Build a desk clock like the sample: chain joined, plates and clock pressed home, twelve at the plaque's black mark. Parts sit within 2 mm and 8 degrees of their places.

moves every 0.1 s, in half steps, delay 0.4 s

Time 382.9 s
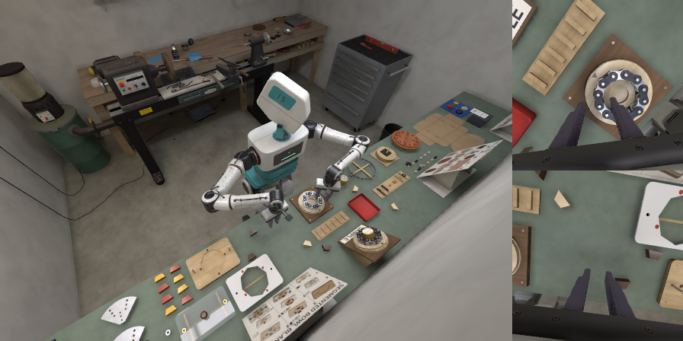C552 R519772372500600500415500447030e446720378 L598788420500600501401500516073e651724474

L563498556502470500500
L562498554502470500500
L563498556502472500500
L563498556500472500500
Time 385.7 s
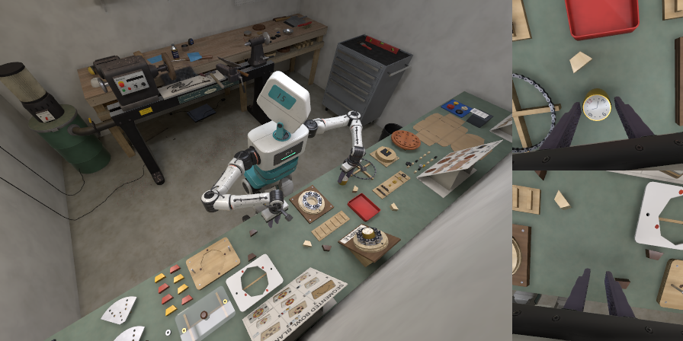C552 R519772372500600500415500447030e446720378 L643797460500600500416500446068e657731533

L502500500
hold
hold
hold
L500500500500500500460
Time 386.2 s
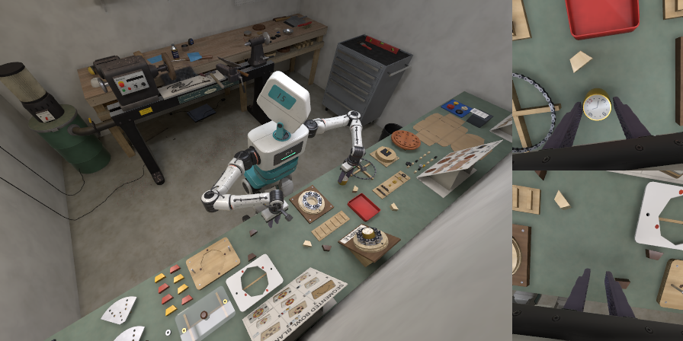C552 R519772372500600500415500447030e446720378 L643797460500600500416500446062e657731533

L500500500500500500460
L500500500500500500490
L500500500500500500490
L500500500500500500490
hold
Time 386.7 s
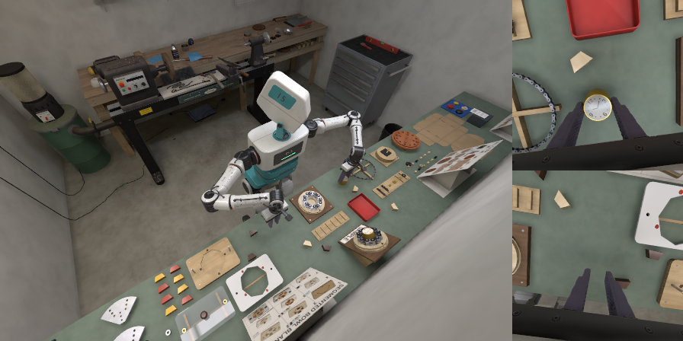C552 R519772372500600500415500447030e446720378 L643797460500600500416500446055e657731533

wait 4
L500484500
L500464500
L498446500
L498436500
L495434497
Re500502500 L488438490500504500500e505480479
L475454479500510500500
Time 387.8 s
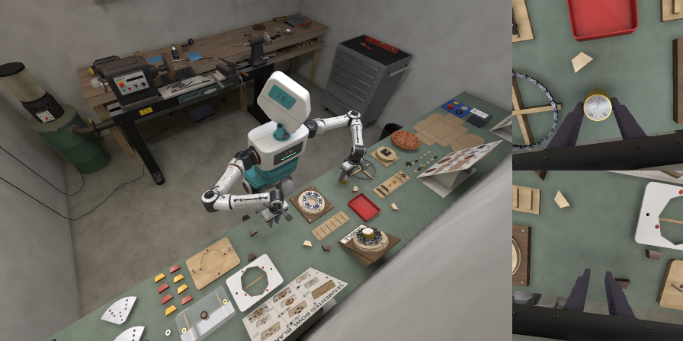C552 R519772372500600500415500447030e446720378 L643794460500600500416500446055e657730533

L460470471502514500500
L447484465502516500500
L440492460500520500500
L437498456498522500500
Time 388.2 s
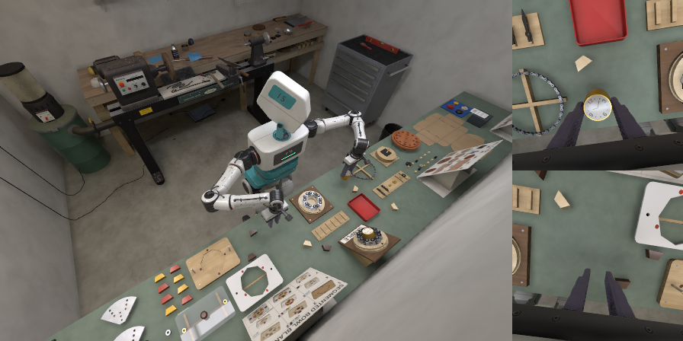C552 R519773372500600500415500447030e446720378 L642780459500600500415500447055e658727531

L437500456498520502500e500484431
L437498456500520502500
L435496457500522500500
L435498457498522500500
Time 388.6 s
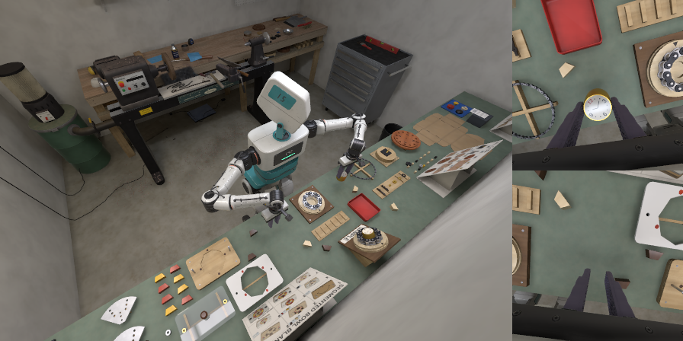C552 R519772372500600500415500447030e446720378 L631775451501600501409501458055e660724518

L435498457498520502500
L437496456500520502500
L437496456500520500500
L437496456498522500500e472484429
